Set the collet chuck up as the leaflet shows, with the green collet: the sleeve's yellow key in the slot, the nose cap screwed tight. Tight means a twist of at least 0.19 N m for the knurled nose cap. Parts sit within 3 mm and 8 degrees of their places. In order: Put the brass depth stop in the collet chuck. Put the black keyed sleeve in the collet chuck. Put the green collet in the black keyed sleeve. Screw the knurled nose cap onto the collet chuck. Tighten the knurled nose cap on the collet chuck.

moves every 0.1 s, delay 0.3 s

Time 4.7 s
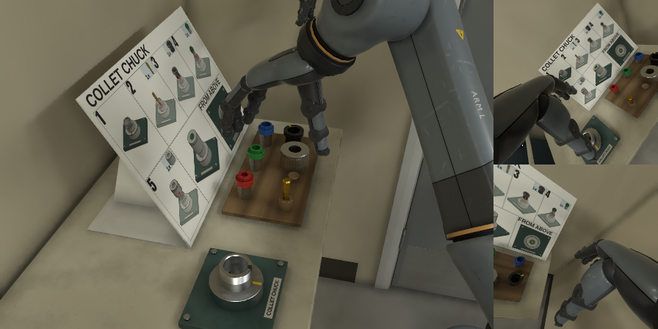C536 R542585485500600500417500555096t517487622i529606624m506607625r482607621e639557514 L512584382500600500583500444096t517513622i529394623m506393625r482393621e567594308

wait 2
Lr501511502
Lr504542495
Lr505563468
Lr504551450
Lr501523457
hold
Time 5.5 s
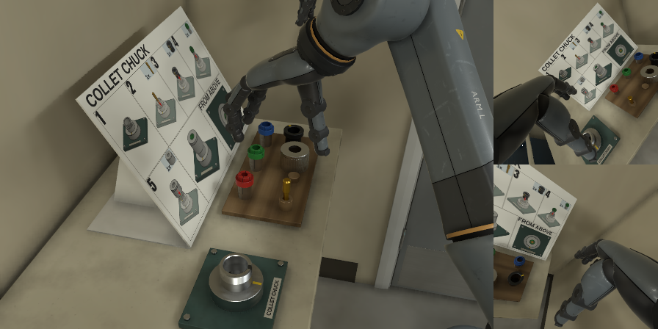C536 R542585485500600500417500555096t517487622i529606624m506607625r482607621e639557514 L512584382500600500583500444096t517513622i529394623m506393625r485423620e567594308

Lr500501493
Lr500499495
L500501502t500494502i499506501m500506500
L501504505t500489502i499511501m500512500
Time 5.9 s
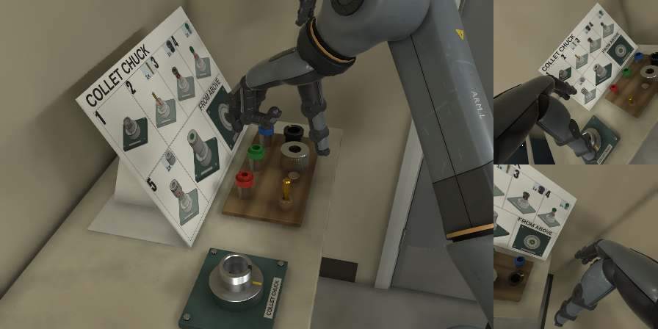C536 R542585485500600500417500555096t517487622i529606624m506607625r482607621e639557514 L512584382500600500583500444096t517513622i529394623m506393625r487461571e567594308

L502507509t500488501i499512501m500512500
L502510514t500488500i499512500m500512500
L503512518t500490500i499512500m500512500
L503515520t500488500i499511500m500512500
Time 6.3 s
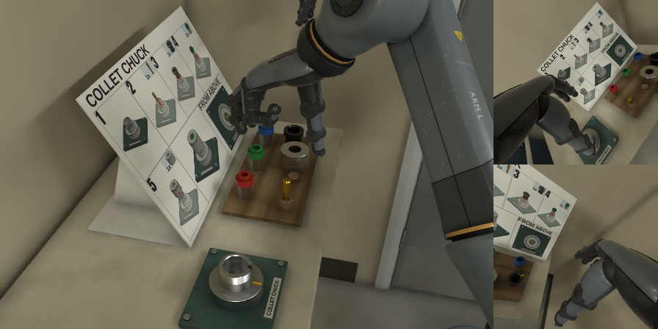C536 R542585485500600500417500555096t517487622i529606624m506607625r482607621e639557514 L512585383500600500583500444086t517505624i528403625m506402625r487460567e567594308

L502516520t500487500i499511500m500512500
L503515520t500489500i499511500m500512500
L504515521t500491500i500505500m500505500
L504516522t500498500i500504500m500505500
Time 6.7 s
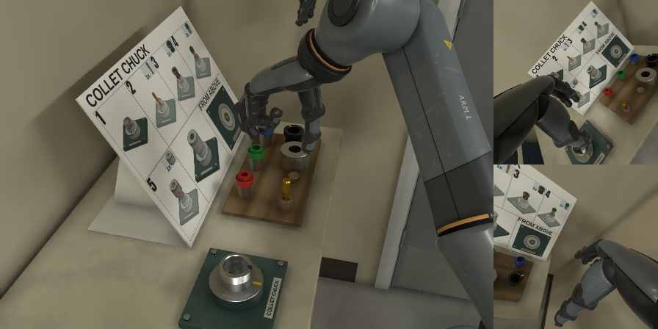C536 R542585485500600500417500555096t517487622i529606624m506607625r482607621e639557514 L513591391500600500583500444057t517491624i527418625m506417625r487460567e566593309

L504517522t500497500m500502500
L504516522t500498499i500504499m500503499
L504515521t501488498i499507499m500506499r500500497
L504515520t500498500i500501500m500501500r500500499
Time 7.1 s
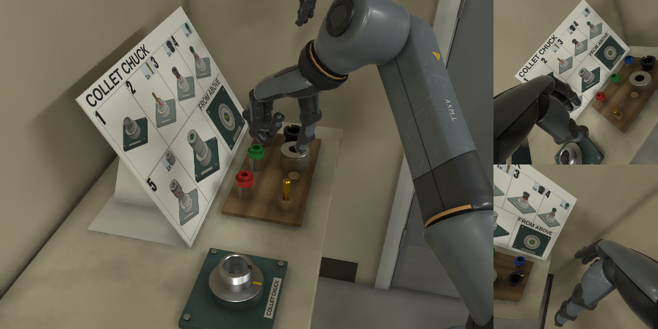C536 R542585485500600500417500555096t517487622i529606624m506607625r482607621e639557514 L515598400500600500583500444039t517482624i526426625m506426625r487460567e564593311

L504516519t499502501i500497501m500498501r500500501
L503517517t499505501
L502520513i500498500r500500501
L501523510
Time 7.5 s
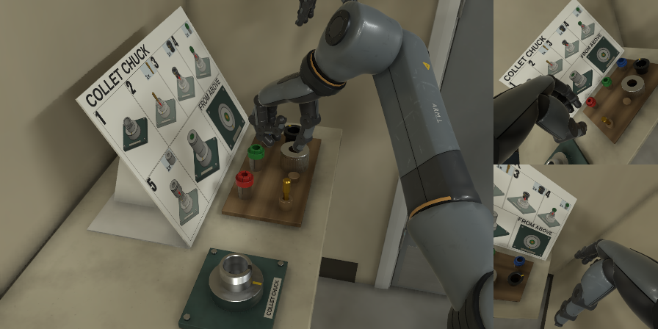C536 R542585485500600500417500555096t517487622i529606624m506607625r482607621e639557514 L516605410500600500583500444029t517476623i526430624m506429624r487460565e561594315

L500523507
L500521503
L501516500
L501511499
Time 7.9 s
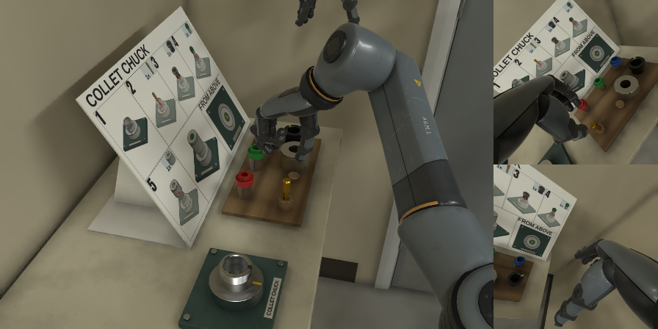C536 R542585485500600500417500555096t517487622i529606624m506607625r482607621e639557514 L517614415500600500583500444036t517479624i526427625m506427625r487460567e559597318

L500506499
hold
hold
L500500500
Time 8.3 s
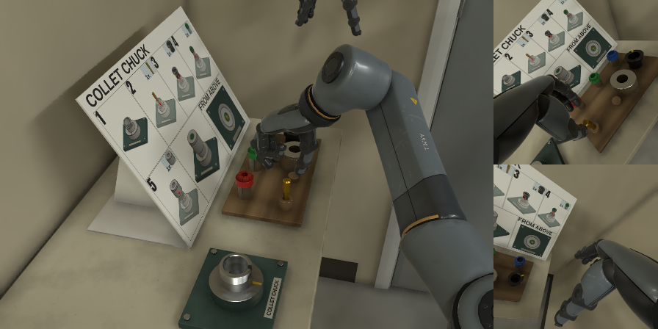C536 R542585485500600500417500555096t517487622i529606624m506607625r482607621e639557514 L517621415500600500583500444036t517479624i526427625m506427625r487460567e561600318

L501502499
L502504498
L502505497
L502507497
L501509499
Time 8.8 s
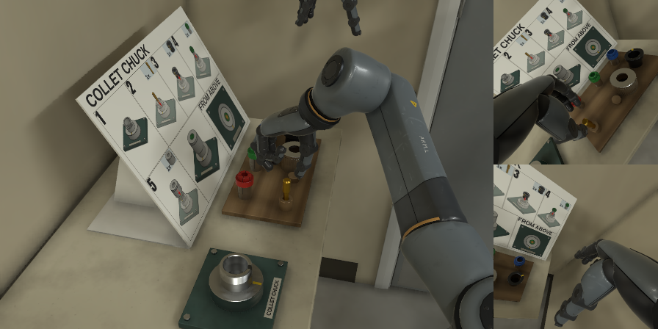C536 R542585485500600500417500555096t517487622i529606624m506607625r482607621e639557514 L517622415500600500583500444036t517479624i526427625m506427625r487460567e562600317

L501511500
L501510500
L501508499
L501506499
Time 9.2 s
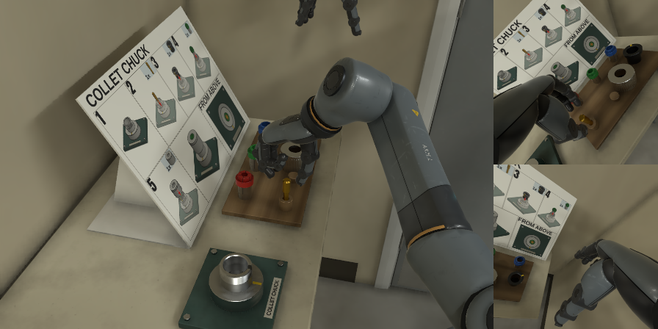C536 R542585485500600500417500555096t517487622i529606624m506607625r482607621e639557514 L518625414500600500583500444036t517479624i526427625m506427625r487460567e563601316

L501504500
hold
hold
hold
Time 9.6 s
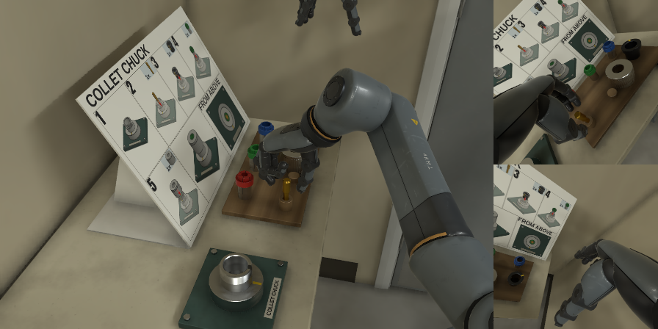C536 R542585485500600500417500555096t517487622i529606624m506607625r482607621e639557514 L518628414500600500583500444036t517479624i526427625m506427625r487460567e564602315

Lt500494500i500505500m500506500
hold
Lt500494500i500505500m500506500
Lt500495500i499505500m500506500
Lt500496500i500505500m500506500
Lt500495500i499505500m500506500
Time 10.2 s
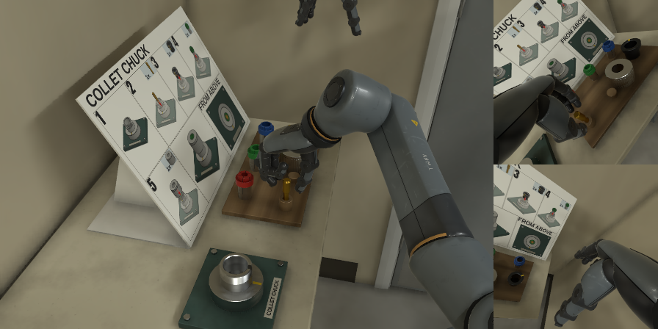C536 R542585485500600500417500555096t517487622i529606624m506607625r482607621e639557514 L518629414500600500583500444028t517475624i526431625m506431625r487460567e564602315

Lt500495500i499506500m500506500
Lt500495500i499506500m500506500
Lt500495500i499506500m500506500
Lt500497500m500506500
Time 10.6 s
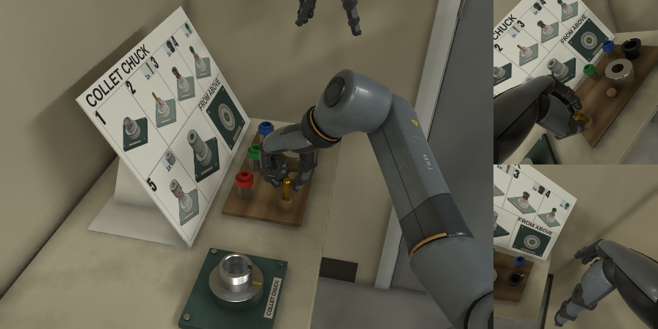C536 R542585485500600500417500555096t517487622i529606624m506607625r482607621e639557514 L518629414500600500583500444016t517470624i525436625m506438625r487460567e564602315

Lt500496499i500503499m500502499
Lt501490497i500505498m500503497r500500498
Lt502484494i499507497m500506496r500500497
Lt502483494i499508497m500507496r500500497
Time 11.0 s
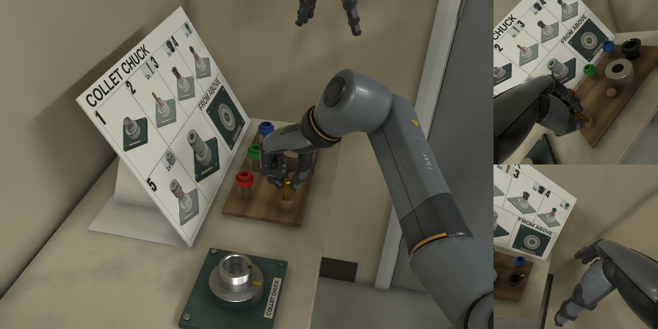C536 R542585485500600500417500555096t517487622i529606624m506607625r482607621e639557514 L518629414500600500583500444007t517467624i524442625m506444626r487460567e564602315

Li499510497m500508497r500500497
Lr500500497
Lr500500497
Li499510496r500500497
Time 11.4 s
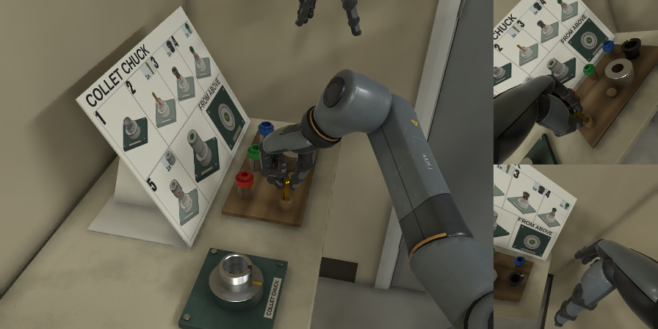C536 R542585485500600500417500555096t517487622i529606624m506607625r482607621e639557514 L518629414500600500583500444005t517464623i525442625m506445624r487459564e564602315

hold
L500498500r500499497
L500495500
L500490500
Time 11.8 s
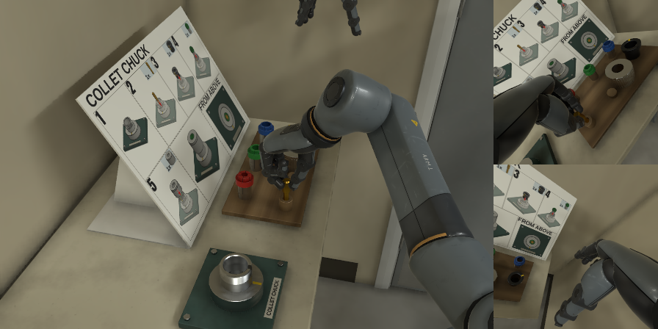C536 R542585485500600500417500555096t517487622i529606624m506607625r482607621e639557514 L518629414500600500583500444004t517465623i524442625m506445625r487459560e564602315

L501485500r500499499
L501480500
L500476500
L500476499
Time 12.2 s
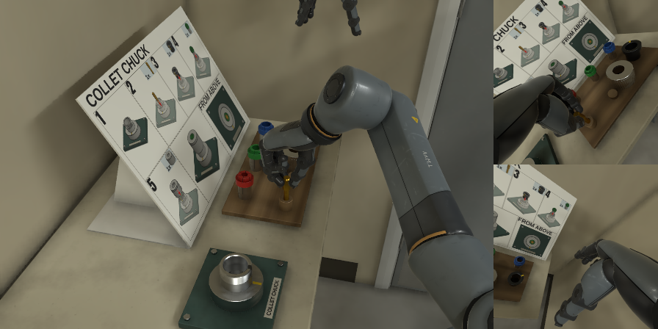C536 R542585485500600500417500555096t517487622i529606624m506607625r482607621e639557514 L518627414500600500583500444004t517465623i524442625m506445625r487458558e564602315

L499479497
L497484493
L495487489
L493491486
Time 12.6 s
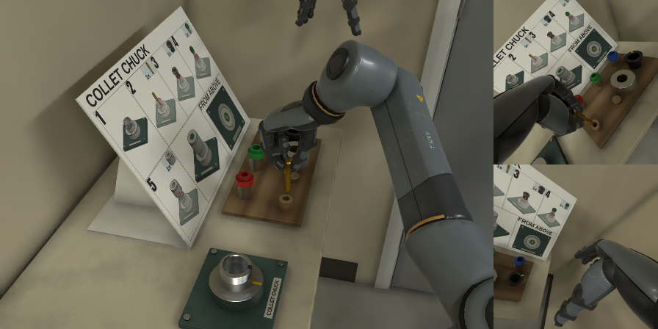C536 R542585485500600500417500555096t517487622i529606624m506607625r482607621e639557514 L518617414499600500583501444004t517465623i524442625m506445625r487458557e562599317

L492495482
L493497479
L493498477
L492498477e512497487
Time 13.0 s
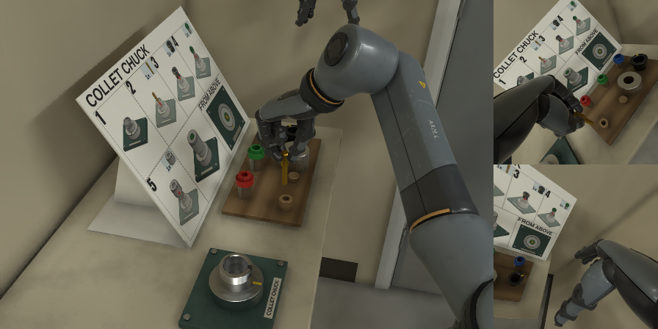C536 R542585485500600500417500555096t517487622i529606624m506607625r482607621e639557514 L516611409500600500583500444004t517465623i524442625m506445625r486458557e562596314

L491499478
L491499478
L491499478
L491498478
